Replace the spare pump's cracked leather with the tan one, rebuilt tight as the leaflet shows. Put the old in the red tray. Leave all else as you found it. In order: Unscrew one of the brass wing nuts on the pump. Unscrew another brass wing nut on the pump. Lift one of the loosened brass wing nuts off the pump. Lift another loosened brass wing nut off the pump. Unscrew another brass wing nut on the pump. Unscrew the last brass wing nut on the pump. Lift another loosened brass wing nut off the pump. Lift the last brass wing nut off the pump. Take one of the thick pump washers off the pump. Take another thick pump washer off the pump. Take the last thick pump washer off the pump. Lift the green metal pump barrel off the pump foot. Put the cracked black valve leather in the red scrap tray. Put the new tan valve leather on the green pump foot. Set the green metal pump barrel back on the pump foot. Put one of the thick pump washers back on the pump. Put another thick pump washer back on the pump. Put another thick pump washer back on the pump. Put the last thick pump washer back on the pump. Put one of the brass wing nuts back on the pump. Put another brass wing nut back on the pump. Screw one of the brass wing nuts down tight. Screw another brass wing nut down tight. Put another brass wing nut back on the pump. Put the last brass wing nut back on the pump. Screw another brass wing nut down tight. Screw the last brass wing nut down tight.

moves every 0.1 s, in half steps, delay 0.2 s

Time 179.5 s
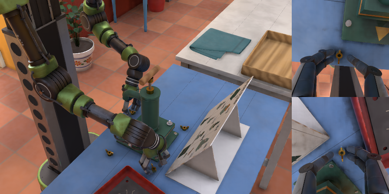C540 R503736431500600500411500454032t500475645i512524646m488524647e415658464 L479736511500600501446500416031t500525645i512477647m488476647e435658589

L498500501
hold
Rt500503500i500497500m500496500 Lt500497500i500504500m500504500
R498500501500502500500t500505500i500496500m500495500 Lt500496500i500505500m500505500
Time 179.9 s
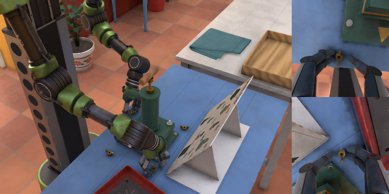C540 R503737431500600500411500454032t500475645i512524646m488524647e415658464 L479737511500600500446500416031t500525645i512476647m488476647e435658589

L498500501500502500500m500505500
Rt500505500i500496500m500495500 Lt500496500i500505500m500505500
Rt500505500i500496500m500495500 L498500499500500500500t500496500i500505500m500505500
Ri500496500m500495500 Lt500496500i500505500m500505500
Rt500505500i500496500m500495500 Lt500496501i500505500m500505500
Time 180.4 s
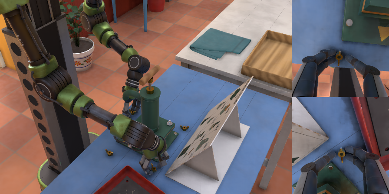C540 R503737431500600500411500455022t500480645i512520646m488519647e415658464 L479737511500600500445500416021t500520645i512481647m488482647e435658589

Rt500505500i500496500m500495500 Lt500496501i500505500m500505500
Ri500496500m500495500 Lt500496500i500505500m500506500
Rt500505500i500496500m500495500 L499502502t500494500i500506500m500506500
Rt500499500i500496500m500499500 Lt500499500i500503500m500501500
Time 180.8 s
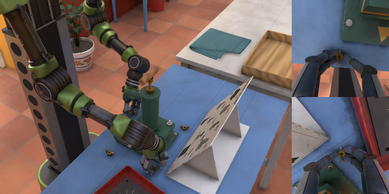C540 R503737431500600500411500455012t500485645i512515646m488514647e415658464 L479737510500600500446500416012t500516646i512487647m488487647e435658589

Rt500501499i500500501m500498499 Lt500494498i500504498m500504498
Rt500505498i500497499m500495498 Lt500489495i500507496m500507496
Rt500511496i500494497m500492497 Lt500485493i500510495m500510495
Rt500514494i500491496m500489496 L499500502
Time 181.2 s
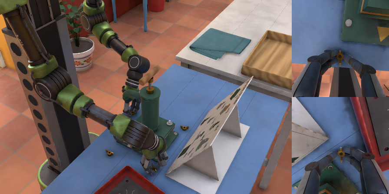C540 R503737431500600500411500455011t500485645i512514647m488513647e415658464 L479737510500600500446500416009t500515646i512489647m488489647e435658589

R500490500 L499492502
R500476500500498500500i500491496m500489496 L497480503t500488495i500510496
R499460504501492498500t500511496i500490496 L500468500498500499500
R495450511500486500500t500510496 L504458495
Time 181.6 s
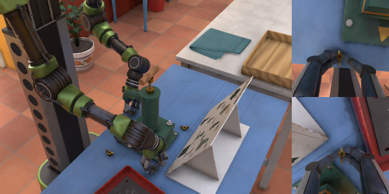C540 R503736431500600500411500455007t500488644i512513646m488511647e414658464 L479736511500600500446500416006t500513645i512488646m488490646e435658589

R490442520498476499500 L518450480
R489436530498466499500t500509497i500492497m500492497 L533444466498500501500
R489430540500458500500t500507498i500493498m500494498 L547434451497502503500
R489426547502454501500t500508497i500492497m500493497 L553426444495502503500
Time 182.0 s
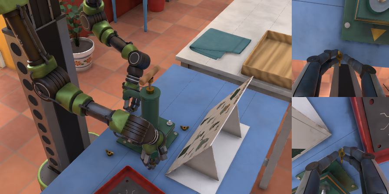C540 R502727433500600499416500447007t500488644i512513646m488511646e412659465 L481729509500600499446500416006t500513645i512488646m488490646e436659588

R492428552502456501500t500510496i500491497m500492497 L553426444495502503500
R495434555502458501500t500511495i500490496m500490496 L549434452
R501454554500466500500 L540448461
R506474552499474502500 L532464469498500501500
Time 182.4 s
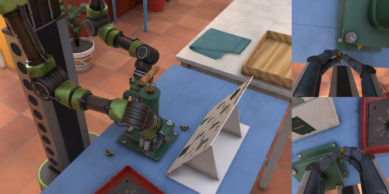C540 R501714442501600500435500424007t500488645i512513646m488511647e411659467 L491716498498600497445496417006t500513645i512488646m488491646e443661578

R507490535 L519480483
R503496519502494501500
R500498506502498501500 L501496498
L498498499
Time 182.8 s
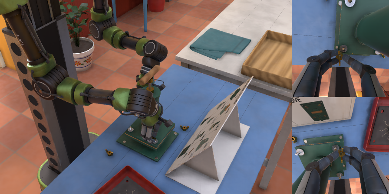C540 R502711449500600499444499417006t500488645i512513646m488511646e412659468 L496711494497600496445495417006t500513645i512488646m488491646e447662574

hold
R499500502
R506506508 L498502493501500498500
R514510516 L497506487503500497500
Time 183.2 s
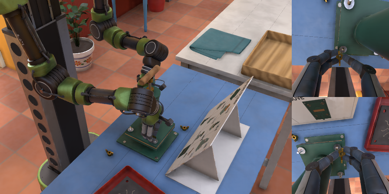C540 R502711449500600500444500417006t500488645i512513646m488511646e412659468 L496711494497600496445495417006t500513645i512488646m488491646e447662574

R514510516 L497508482
L496508484503502497500t500489496i500511495
hold
R498502501 L497504497
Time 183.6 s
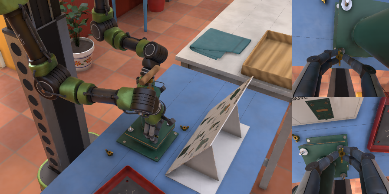C540 R504712451500600500444500417006t500488645i512513646m488511646e414659468 L496712491499600497445497417006t500513645i512488646m488491646e449662573

hold
R498504501 L498504501
R498504499 L498506499
R500506500 L498508499
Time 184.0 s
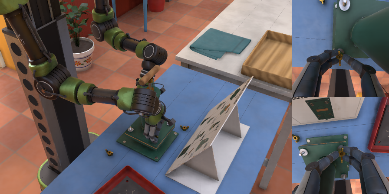C540 R504713451500600500444500417006t500488645i512513646m488511646e414659468 L495713491499600497444498417006t500513645i512489646m488491646e449662572

R500508500t500510496i500489495 L498508499
R498508501 L499508502
R498506501
hold
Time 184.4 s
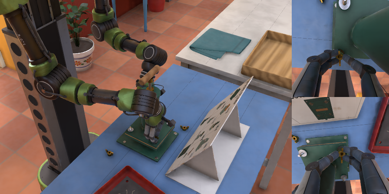C540 R504714451500600500444500417006t500488645i512513646m488510646e414659468 L495714491499600497444497417006t500513645i512489646m488491646e449662572

hold
hold
R498502499t500508497i500491497m500493497 L498502499t500491497i500509497m500506498
R498504499t500503499i500497499m500497499 L498504501t500496499i500503499m500502499
R493504494t500499500i500501500m500501500 L502504507t500501500i500499500m500499500
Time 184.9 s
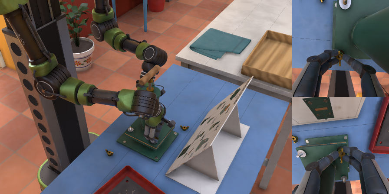C540 R504715451500600500444500417006t500488645i512513646m488510646e414659468 L495715491499600497444497417006t500513645i512489646m488491646e449662572

R491500487t500499500i500502500m500502500 L507500512t500502500i500498500m500498500
R485496479t500498499i500504500m500504500 L511498520502498499500t500502499i500496500m500497500
R482496476t500499499i500505500m500505500 L514496523t500502499i500495500m500495500
R481496472t500493498i500512500m500513500 L517496528t500507498i500488500m500487500
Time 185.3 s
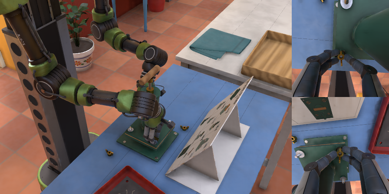C540 R503715450500600500444500417015t500481646i512514646m488512646e413659468 L496715492499600497444497417015t500520646i512487646m488489646e449662573

R480498469t500487498i500519501m500520500 L519496528502500499500t500514498i500481500m500479500
R480496469t500481497i500525501m500526500 L519496528504500499500t500520497i500475500m500474501
R482496470t500475496i500528500m500529500 L517496528t500526496i500472500m500471500
R491496474t500471496i500528500m500528500 L507496525502498499500t500530495i500472500m500471500
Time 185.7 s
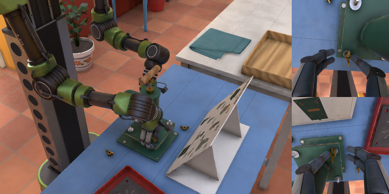C540 R500715445500600500444500417055t500459646i512531647m488530647e412659467 L499715497500600499445499417054t500542646i512470647m488471646e448662573

R502496478t500475496i500519500 L493498523t500523497
R510498478t500492500 L485498523t500504502
R511498474t500505502i500503499 L486498527t500493504
R503500466t500510504 L494500536t500491503
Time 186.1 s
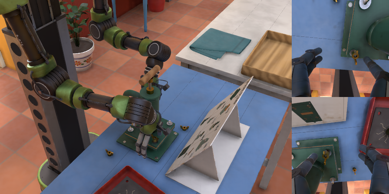C540 R500714441500600500444500417109t500431642i512557647m488556647e413659466 L499714500500600500445500416108t500569642i512444647m488444647e446662575

R492498460 L505500541t500495501
R475500464m500501500 L523500538
R460498472 L535500531t500497501
R451498490t500504501 L546500513t500495501
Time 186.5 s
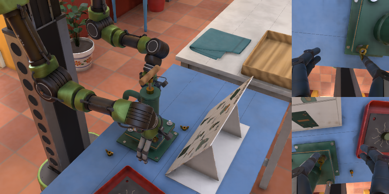C540 R499715435500600500444500417103t500438645i512558646m488557647e415658463 L500715507500600500445500416103t500563645i512443647m488442646e443661577

R447500510500498500500t500505501 L548498493
R458500532t500505501 L542498470t500494501
R472502546t500504500 L527498458
R495500553 L504498449
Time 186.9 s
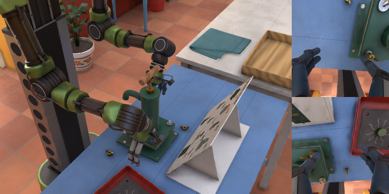C540 R491715436500600500444500417098t500443646i512558646m488558647e408660466 L508715506500600500445500417097t500557646i512442647m488442646e447662572

R517500551 L483498451
R536498535t500498500 L464500465t500503500
R546498519t500496499 L453500483
R549498495t500494499 L449500504t500506499
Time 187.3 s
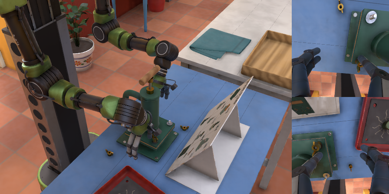C540 R493715443500600500445500417095t500446646i512558646m488558647e407660469 L507715499500600500445500416094t500554646i512442647m488442646e451662570

R544498477t500494499 L452500524t500506499
R528498460t500495499 L466500540
R510498449t500497500 L484500549t500503499
R487498451 L507500550
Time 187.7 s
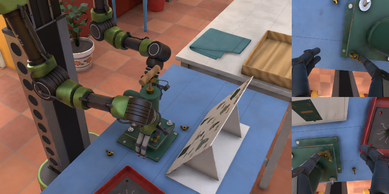C540 R500715441500600500445500416101t500439645i512558646m488558647e414658465 L499715501500600500446500416101t500561645i512442647m488442646e446661575

R468498460 L525500543
R454498479t500503501 L540500526t500497500
R447500497t500505501 L548498507t500495501
R450500521t500506501 L547498486t500494501
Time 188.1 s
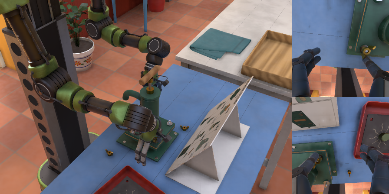C540 R497715433500600500445500417105t500436645i512558646m488558647e413658463 L502715508500600500445500416105t500564644i512442647m488442646e443661576

R462500539t500506501 L543498466t500494502
R484502549 L521500454t500497501
R504502553t500501500 L500498448
R525500544 L476498454
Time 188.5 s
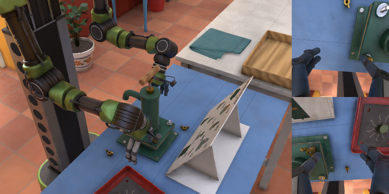C540 R490715438500600500445500417097t500444646i512558646m488558647e406660468 L509715504500600500445500417097t500557646i512442647m488442646e450662571

R539498532t500498500 L459498468t500503500
R549498510t500496500 L449500490t500504499
R549498489t500494499 L450500509t500505499
R538498467t500494499 L458500530t500505499
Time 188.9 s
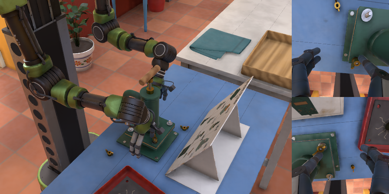C540 R496715444500600500445500416096t500445646i512558646m488558647e409660468 L504715498500600500445500416096t500556646i512442647m488442646e450662571

R521498454 L471500544
R498498449 L492500552
R478498454 L511500551
R459498468t500502500 L531500538
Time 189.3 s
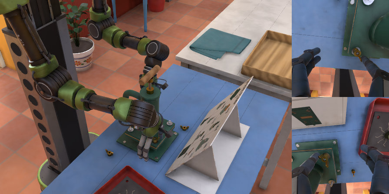C540 R501715437500600500445500416103t500437645i512558646m488558647e415658464 L499715504500600500445500416103t500562645i512442647m488442646e444661577

R450500486t500503500 L544500521t500497500
R448500508t500505501 L549498497t500495501
R454500529t500506501 L545498480t500494501
R471500544t500505501 L536498460t500494501
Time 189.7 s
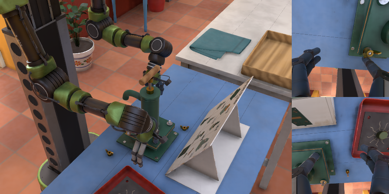C540 R494715433501600500445500417103t500438645i512558646m488558647e411659465 L504715509499600500445500417103t500563645i512442647m488442646e445661574

R491502554 L518500451
R515500550 L493498450
R532500540500500500500 L473498457t500502500
R544498521t500497500 L455498475t500504500
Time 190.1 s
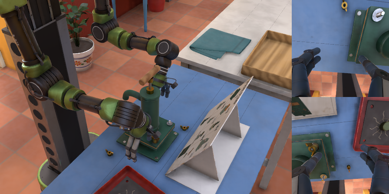C540 R491715441500600500445500417096t500445646i512558646m488558647e406660469 L509715501500600500445500417095t500555646i512442647m488442646e451662570

R549498502t500495500 L448500494t500506499
R544498477t500494499 L449500517t500506499
R534498462t500495499 L459500534t500505499
R512498449t500497499 L478500548t500504500
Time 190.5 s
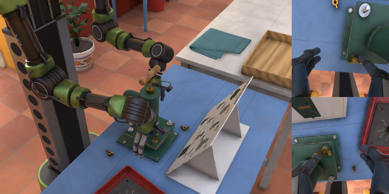C540 R499715443500600500445500417099t500442646i512558646m488558647e412659467 L501715499500600500445500416099t500558646i512442647m488442646e448662573

R489498449 L498500551
R468498460 L519500545t500499500
R453498474t500503501 L534500535t500497500
R449500498t500504501 L546500515t500495501
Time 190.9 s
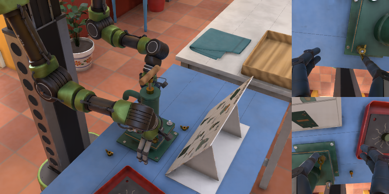C540 R499715434500600500445500417104t500437644i512558646m488558647e415658463 L500715507500600500445500416105t500564645i512442647m488442646e443661577

R449500517t500505501 L549498495t500494501
R462500537t500505501 L543498473t500493501
R480500548t500504501 L531498457
R504500553 L508500448
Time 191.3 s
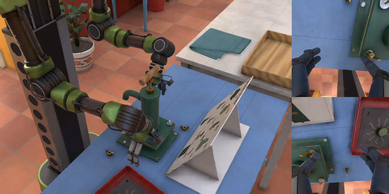C540 R491715435500600500444500417099t500441646i512558646m488558647e408660467 L507715507500600500444500417100t500559645i512442647m488442646e447662573

R522500548 L487500451
R539500532t500498499 L467498464t500502500
R549498512t500496499 L454498481t500504500
R547496488t500494499 L448498502t500505500
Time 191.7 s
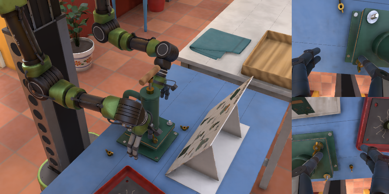C540 R493716443500600500444500417095t500446646i512558646m488558647e407660469 L507715499500600500445500416095t500555646i512442647m488442646e451662570

R540496470t500494499 L452498522t500505499
R521496456t500495499 L466498538t500505499
R502496451 L484498548
R477496456 L505500547
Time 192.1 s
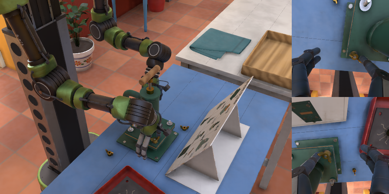C540 R501715440500600500445500416102t500439645i512558646m488558647e414658465 L499715501500600500446500416101t500560645i512442647m488442646e446662575

R463498469t500502500 L524500540
R458500486t500504501 L530500525t500497501
R465500500t500506501 L532498511t500494501
R473498507t500509502 L524498503t500490502
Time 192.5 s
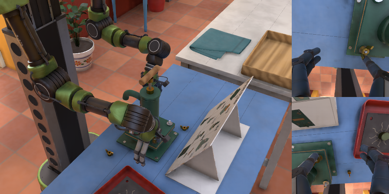C540 R497715434501600500444500417107t500434644i512558646m488558647e412658464 L502715508500600500445500416108t500567644i512442647m488442646e443661576

Rt500511503 Lt500487503
Rt500513503 Lt500484503
Rt500515503 Lt500482504
Rt500516503 Lt500481504
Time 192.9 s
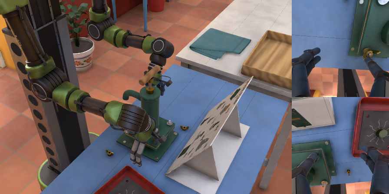C540 R495715434501600499441500419108t500433644i512558646m488558647e410659465 L503715508499600500443499418109t500569643i512442647m488442646e445661575

Rt500518503 Lt500479504
Rt500519503 Lt500479503
Rt500520502 Lt500478503
Rt500520502 Lt500477503
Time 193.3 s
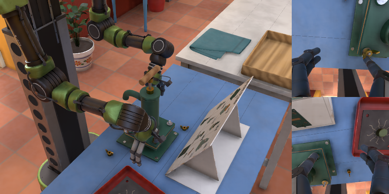C540 R495715434501600499441500419106t500435645i512558646m488558647e410659465 L503715508499600500443499418107t500566644i512442647m488442646e445661574

Rt500519502 Lt500476503
R493502502 L506498502t500475503
R510502501 L495496503t500475502
R524492496t500495500 L486488504
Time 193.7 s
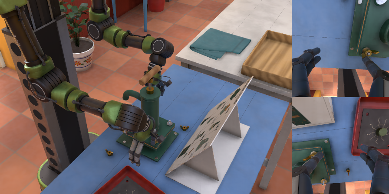C540 R493715434500600500443500418088t500452647i512558646m488558647e410659465 L503715507499600500443499418102t500562645i512442647m488442646e445661574

R526474497t500488499 L486472504
R515458500t500487499 L494456500t500491500
R496448505500498500500t500491499 L504450493500492500500t500511500
R483456508500496500500 L512454489500492500500t500517499
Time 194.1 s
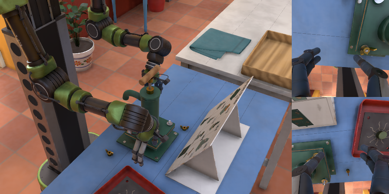C540 R498712433500600500445500417095t500445646i512558646m488558647e414658463 L501711508500600500445500417080t500540647i512442647m488442646e443661576

R482472505 L512470489t500517499
hold
hold
R499500502
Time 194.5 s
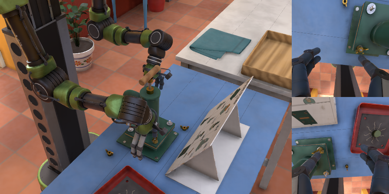C540 R495706434500600500446500416100t500441646i512558646m488558647e412659464 L503705506500600500448500415098t500557646i512442647m488442646e445661574

hold
R495502505t500505500i500493501m500494500 L502502499501498498500t500494500i500507500m500507500
R481510509t500511500i500487501m500489500 L514512494501496498500t500489500i500512500m500512500
R464522517500498500500i500488500m500489500 L533524485501492498500t500489500i500512500m500512500
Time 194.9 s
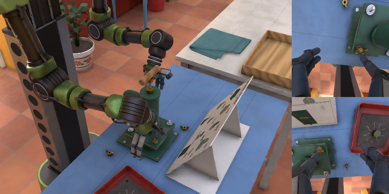C540 R495706434500600500446500416098t500442646i512557646m488557647e412659464 L503706506500600500448500415097t500558646i512443647m488443646e445662574

R443534525500496500500t500511500i500489500m500488500 L554538478500490500500t500489500i500512500m500512500
R428544534500494500500t500511500i500489500m500488500 L573548471500486500500t500489500i500512500m500512500
R416552541500492500500t500511500i500488500m500488500 L587554464501484498500t500489500i500512500m500512500
R408558545500492500500t500511500i500488500m500488500 L597552457501480498500t500489500i500512500m500512500
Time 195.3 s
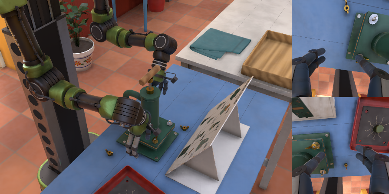C540 R487711438500600500448500415071t500455646i512543647m488543647e405661468 L511712502500600500453501412069t500544646i512458647m488458646e451662570

R404560546500492500500t500512500i500488500m500488500 L602546450501480498500t500488500i500512500m500512500
R404558546500492500500t500512500i500488500m500488500 L596544446498480499500t500488500i500511500m500511500
R411552541500492500500t500503499i500498499m500498499 L582546446498482499500t500496499i500503500m500503500
R423546536500494500500t500507498i500494499m500494499 L562548449496484499500t500498500i500502500m500501500
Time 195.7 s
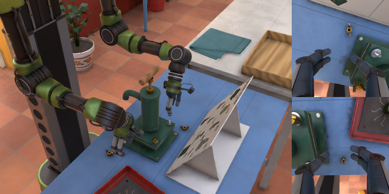C540 R471722446500600500452500412043t500469646i512529647m488529647e390662477 L529721494500600501463501407041t500530646i512472647m488471647e465661560

R440536529500494500500t500502500i500499500m500499500 L536542454498488499500t500497499i500502500m500502500
R459524522t500507499i500494499m500495499 L517532463t500491498i500506499m500506499
R478512512t500510497i500492498m500493498 L504518478t500499500i500501500m500501500
Rt500501500i500499500m500499500 L498506491499498498500t500496499i500504499m500504499
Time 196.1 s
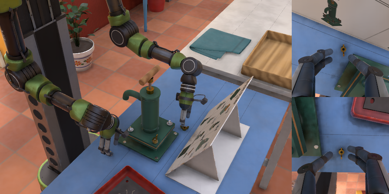C540 R460729451500600500455500411034t500474645i512525646m488526646e381661484 L537728486499600500471500404034t500526645i512475647m488475646e474658553

Rt500503500i500498500m500497500 Lt500502501i500499500m500500501
Rt500496502i500503501m500502501
Rm500501501
R498500501500502500500t500497501 L500502500500498500500
